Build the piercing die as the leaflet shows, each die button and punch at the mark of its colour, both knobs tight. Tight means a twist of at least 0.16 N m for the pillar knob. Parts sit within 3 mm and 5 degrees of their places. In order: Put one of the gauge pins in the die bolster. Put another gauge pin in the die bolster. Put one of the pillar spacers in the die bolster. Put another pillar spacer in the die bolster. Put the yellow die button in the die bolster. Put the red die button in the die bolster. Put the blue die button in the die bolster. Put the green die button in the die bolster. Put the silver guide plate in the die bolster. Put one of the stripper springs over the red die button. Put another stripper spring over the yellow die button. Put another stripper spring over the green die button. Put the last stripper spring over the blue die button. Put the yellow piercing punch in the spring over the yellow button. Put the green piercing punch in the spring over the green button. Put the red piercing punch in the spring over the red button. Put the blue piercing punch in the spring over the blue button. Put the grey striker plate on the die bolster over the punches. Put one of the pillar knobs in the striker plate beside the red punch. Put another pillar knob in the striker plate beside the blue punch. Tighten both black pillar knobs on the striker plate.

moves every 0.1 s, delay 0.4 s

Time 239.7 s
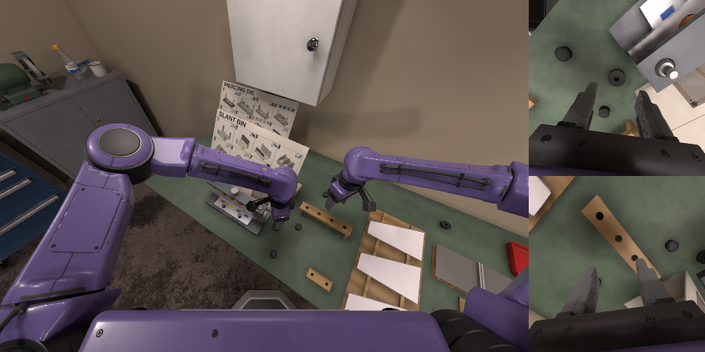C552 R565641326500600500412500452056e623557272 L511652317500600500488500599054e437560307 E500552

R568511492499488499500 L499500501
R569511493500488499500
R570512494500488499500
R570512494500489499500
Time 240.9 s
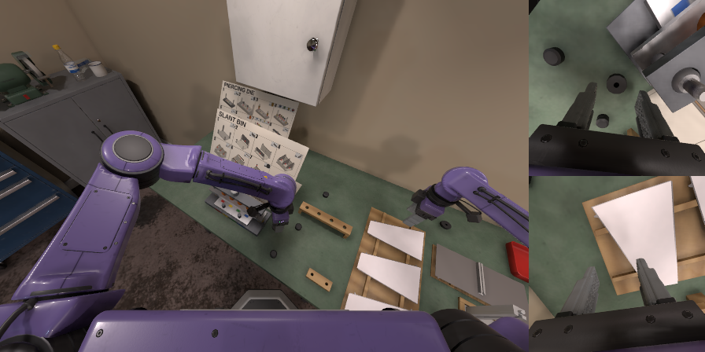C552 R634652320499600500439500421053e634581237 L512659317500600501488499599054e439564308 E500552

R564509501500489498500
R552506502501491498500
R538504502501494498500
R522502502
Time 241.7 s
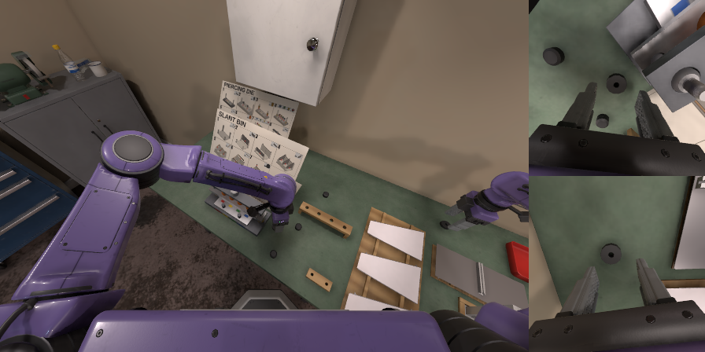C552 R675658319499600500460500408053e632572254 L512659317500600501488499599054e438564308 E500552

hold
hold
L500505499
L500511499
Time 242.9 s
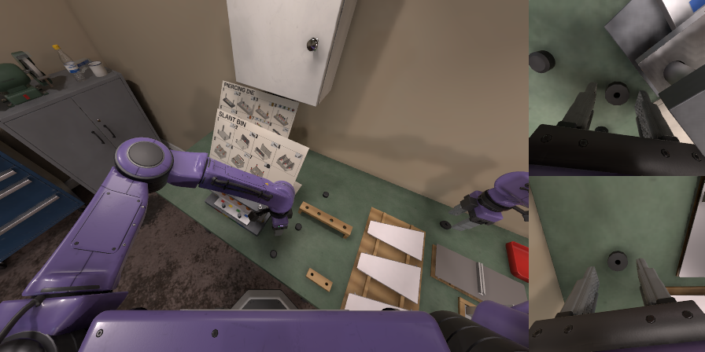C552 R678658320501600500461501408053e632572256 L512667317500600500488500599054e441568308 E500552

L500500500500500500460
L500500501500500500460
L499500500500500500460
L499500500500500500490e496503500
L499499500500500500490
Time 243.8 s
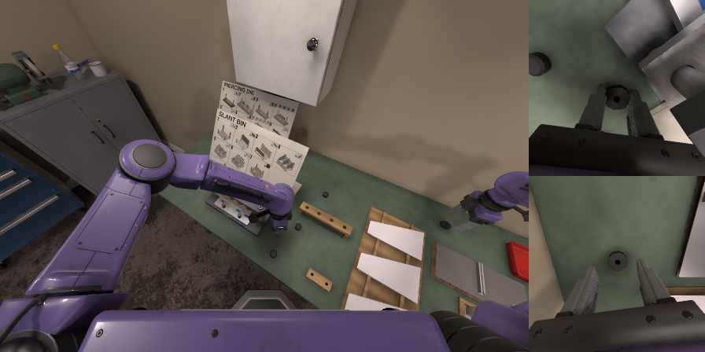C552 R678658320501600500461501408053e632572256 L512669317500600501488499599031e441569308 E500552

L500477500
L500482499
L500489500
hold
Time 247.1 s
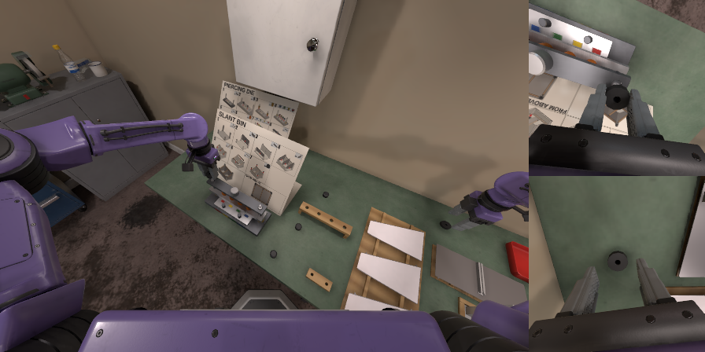C552 R678658320501600500461501408053e632572256 L450634354500600500408500540031e401550293 E500552

L501506499
L501508499
L500509500
L500508500e498507501
L500506500
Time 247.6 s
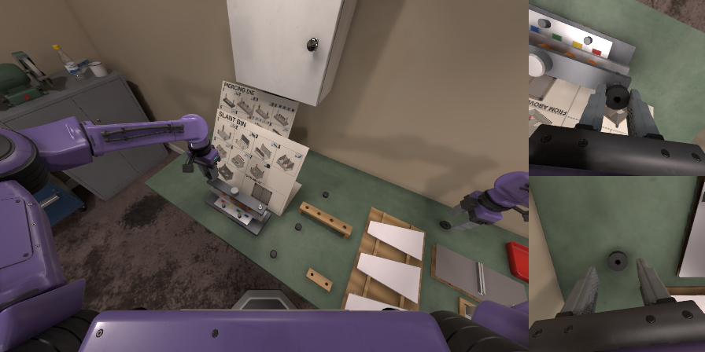C552 R678658320501600500461501408053e632572256 L450635354500600500408500540031e401551293 E500552

L500504500
hold
hold
hold
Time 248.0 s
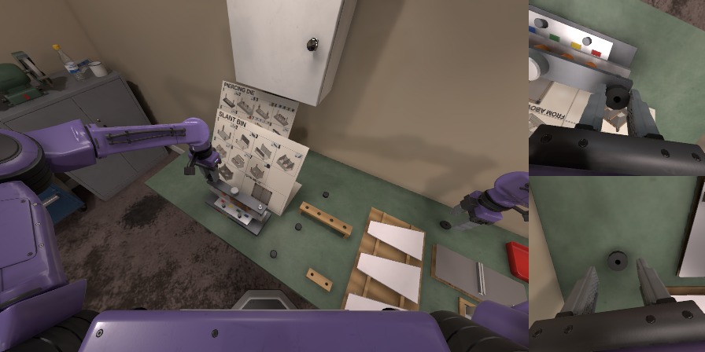C552 R678658320501600500461501408053e632572256 L450638354500600500408500540031e401552294 E500552

R499505500
R498511500
R498521500
R498527500
R499525500
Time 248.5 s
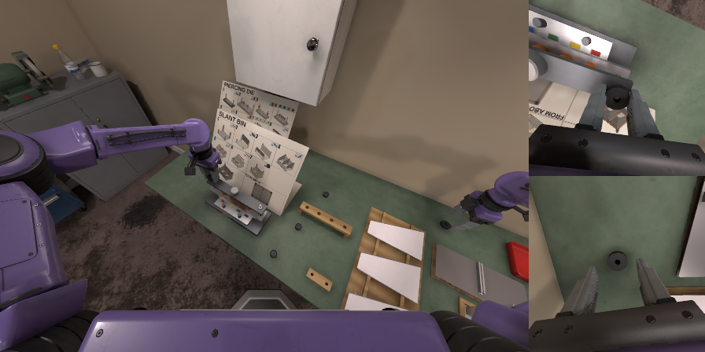C552 R678658320501600500461501408053e632572256 L450638354499600500408499540031e401553294 E500552

R499519500
R500510500
R500504501500500500500
R500501500
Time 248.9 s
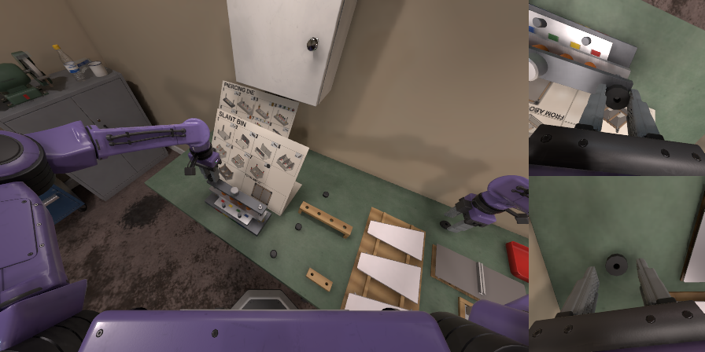C552 R677664320500600500461500408053e631573259 L450638354499600500408499540031e401553294 E500552

hold
hold
R500500500500500500460
R500500500500500500460
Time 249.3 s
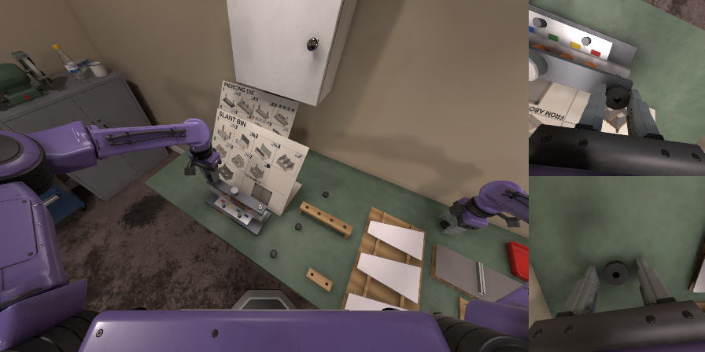C552 R677669320500600500461500408053e630575262 L450638354499600500408499540031e401553294 E500552

R500500500500500500464
hold
R500497500
R500493501
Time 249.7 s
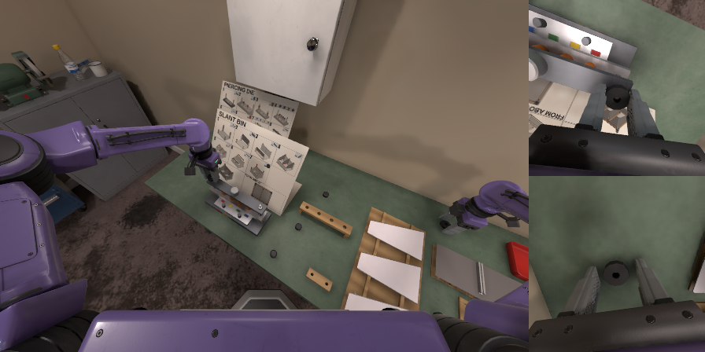C552 R677669320500600500461500408036e630575262 L450638354499600500408499540031e401553294 E500552

R500486501
R500479501
R500477501
R500479500
R500486500
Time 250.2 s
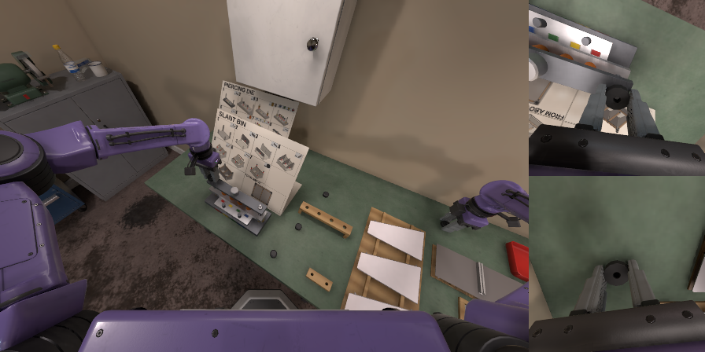C552 R677668320500600500461500408032e630575261 L450638354499600500408499540031e401553294 E500552

hold
hold
R500499500
hold
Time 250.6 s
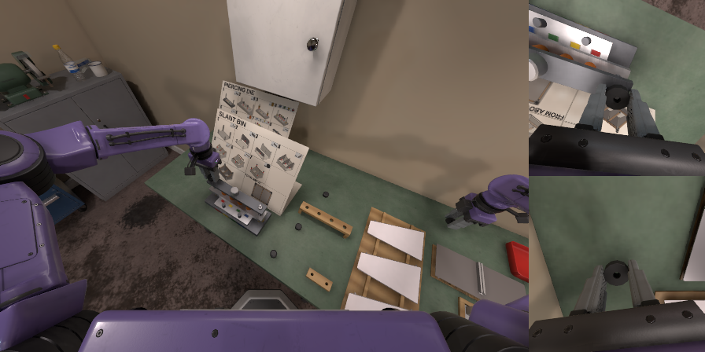C552 R677661320501600500461501408032e631572258 L450638354499600500408499540031e401553294 E500552

hold
R492499500500497500500
R482498500500494500500
R466496500500488500500
R451493500500482501500
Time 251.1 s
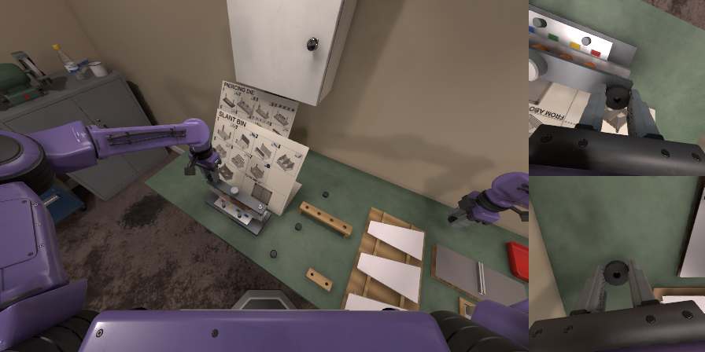C552 R677659320500600500461500408032e632572257 L450638354499600500408499540031e401553294 E500552

R439491502500478501500
R434490503500476501500
R432489503500476500500
R432489503500475500500e501510486
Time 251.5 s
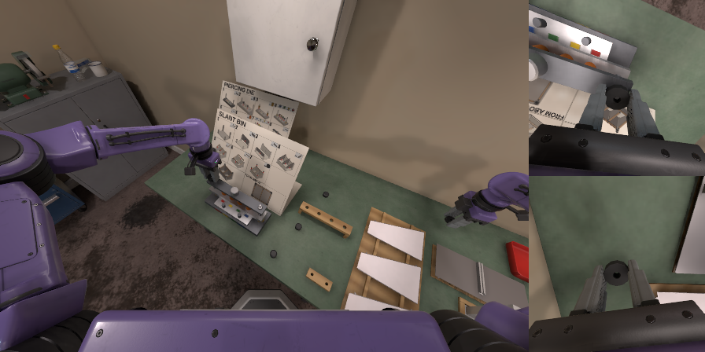C552 R672659320501600500467500406032e633572252 L450638354499600500408499540031e401553294 E500552

R432489503499475500500
R431490501499475501500
R431490500499475501500
R431491499499475501500
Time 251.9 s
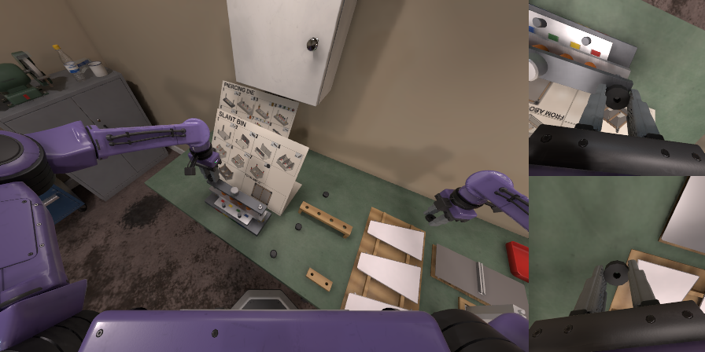C552 R651655320500600501493501400032e634579241 L450638354499600500408499540031e401553294 E500552

R431491500499476501500
R431491501499476501500
R431491501500475501500
R431491500500475501500
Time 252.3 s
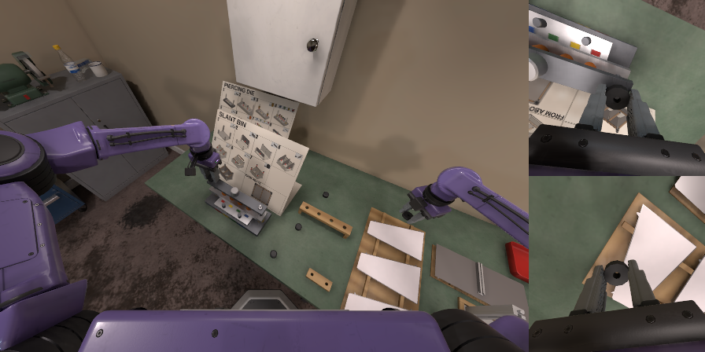C552 R628652321501600501523500403032e635580239 L450639354499600500408499540031e401553294 E500552

R431491500499475501500e492474536
R431491501499475501500
R431491501499475501500
R431490501500475501500
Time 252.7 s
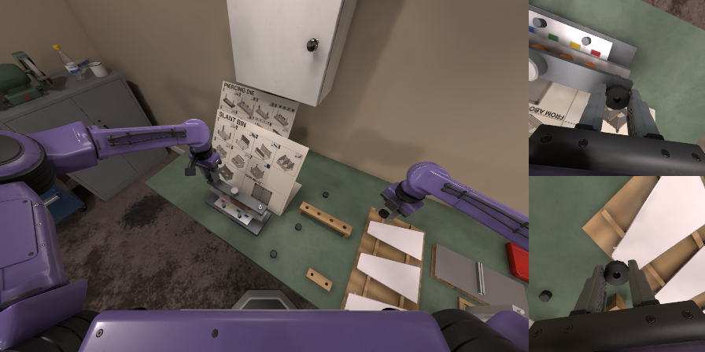C552 R604648321501600501549500413032e634574245 L450639354499600500408499540031e401553294 E500552

R431490501500475501500
R431490500499475501500e469477548
R431491501499475501500e465480548
R430491500499476501500e462484546
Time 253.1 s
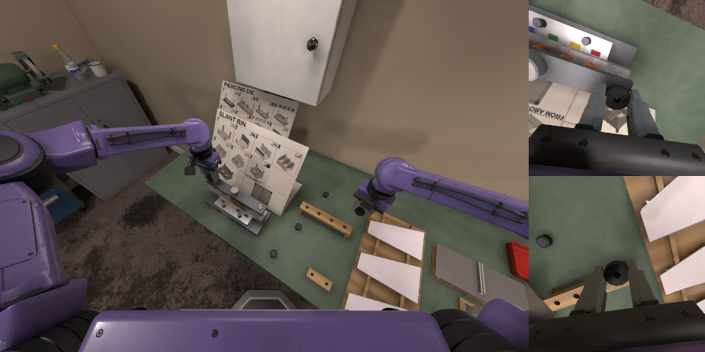C552 R581645322501600501573500431032e630564259 L450638354499600500408499540031e401553294 E500552

R430491501499476501500e457485545
R430491501499475501500e454489542
R429491501499475501500e451491539
R429491501500475501500e449494535
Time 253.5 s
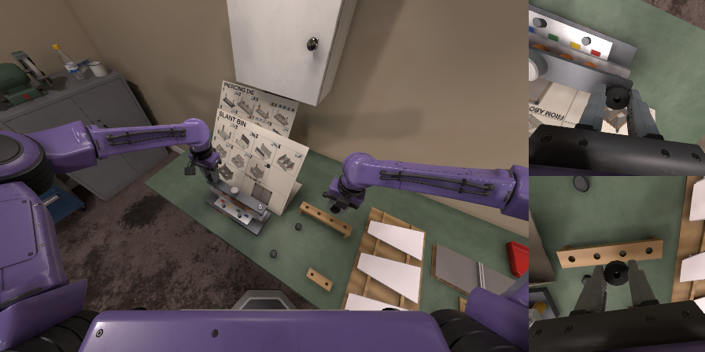C552 R559641322501600501589499455032e620555275 L450638354499600500408499540031e401553294 E500552

R429491501500475502500e447497532
R430491501500475502500e447501528
R432493502499476501500e446504525
R435495501499478501500e448507521
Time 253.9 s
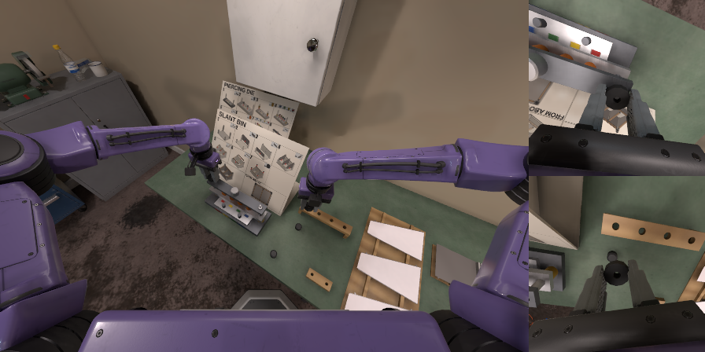C552 R535638323501600500598499483032e605551290 L450639354499600500408499540031e401553294 E500552

R447497500499482501500e456508516
R461499499500487501500
R478500499500492501500
hold
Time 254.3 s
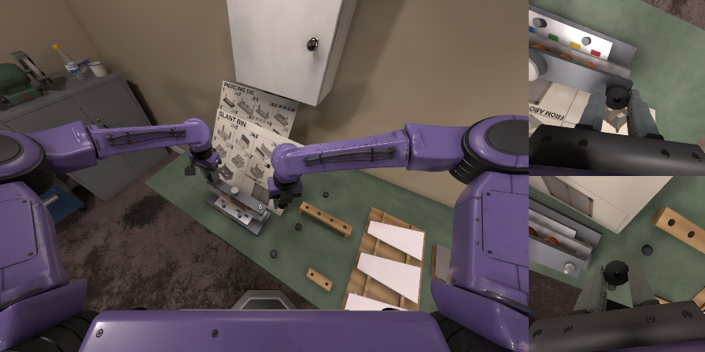C552 R512634323501600501599499512032e587550300 L450638354499600500408499540031e401553294 E500552

hold
hold
hold
hold
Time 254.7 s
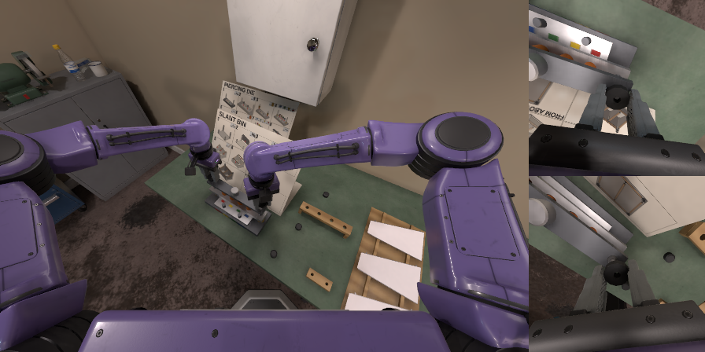C552 R498634323501600500596499529032e575552304 L450639354499600500408499540031e401553294 E500552

hold
R500500501
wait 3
R500503501
R500506501
R500510501
R500512500
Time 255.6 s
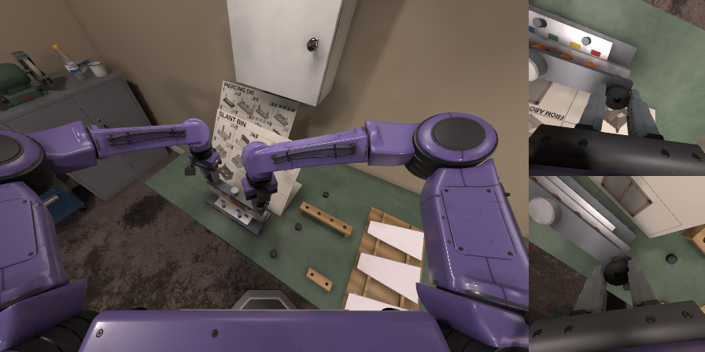C552 R497634324500600500595500530032e574552304 L450639354499600500408499540031e401553294 E500552

R500511500
R500509500
hold
hold
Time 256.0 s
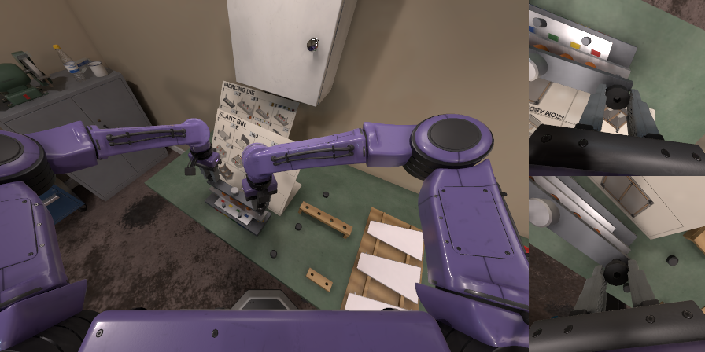C552 R497636324500600500595500530032e574553305 L450639354499600500408499540031e401553294 E500552

hold
R500502500500523500500 L500501500500516499500
R500502500500547500500e492487497 L500501500500532499500
R500502500500564500500 L500501500500545499500
R500502500500570500500 L500501500500549499500e493514500
